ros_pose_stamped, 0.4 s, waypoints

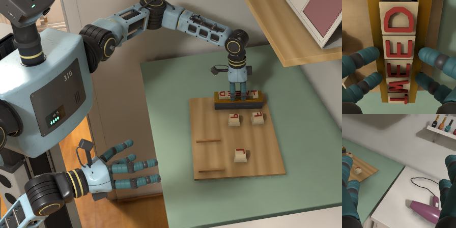R 466 -136 361, 53 85 -7, 83 -49 28, 112, tips 19 -66 131, 19 66 131, -19 66 131, -19 -66 131. L 389 566 46, 1 0 -100, -44 90 -1, 42, tips 19 29 114, 19 -29 115, -19 -29 115, -19 29 115. Base. Camera 996 -805 1141, -43 66 -61, 87 49 -8
right_pose: {position: {x: 0.4656, y: -0.1357, z: 0.3610}, orientation: {x: -0.583, y: -0.441, z: -0.637, w: 0.245}}
right_gripper: {position: 0.1117}
right_thumb: {thumb_x: 0.0186, thumb_y: -0.0658, thumb_z: 0.1312}
right_index: {index_x: 0.0186, index_y: 0.0657, index_z: 0.1312}
right_middle: {middle_x: -0.0186, middle_y: 0.0657, middle_z: 0.1312}
right_ring: {ring_x: -0.0186, ring_y: -0.0657, ring_z: 0.1312}
left_pose: {position: {x: 0.3895, y: 0.5656, z: 0.0456}, orientation: {x: -0.227, y: 0.974, z: -0.003, w: 0.007}}
left_gripper: {position: 0.0421}
left_thumb: {thumb_x: 0.0186, thumb_y: 0.0290, thumb_z: 0.1142}
left_index: {index_x: 0.0186, index_y: -0.0293, index_z: 0.1150}
left_middle: {middle_x: -0.0186, middle_y: -0.0293, middle_z: 0.1151}
left_ring: {ring_x: -0.0186, ring_y: 0.0290, ring_z: 0.1149}
base: {forward: 0.0000, left: 0.0000, turn_left: 0.000}

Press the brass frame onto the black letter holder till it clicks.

right_pose: {position: {x: 0.4656, y: -0.1359, z: 0.3609}, orientation: {x: -0.583, y: -0.442, z: -0.637, w: 0.244}}
left_pose: {position: {x: 0.3894, y: 0.5655, z: 0.0651}, orientation: {x: -0.227, y: 0.974, z: 0.000, w: 0.005}}
left_gripper: {position: 0.0644}
left_thumb: {thumb_x: 0.0186, thumb_y: 0.0401, thumb_z: 0.1269}
left_index: {index_x: 0.0186, index_y: -0.0397, index_z: 0.1247}
left_middle: {middle_x: -0.0186, middle_y: -0.0396, middle_z: 0.1248}
left_ring: {ring_x: -0.0186, ring_y: 0.0403, ring_z: 0.1245}
base: {forward: -0.0002, left: 0.0000, turn_left: 0.000}
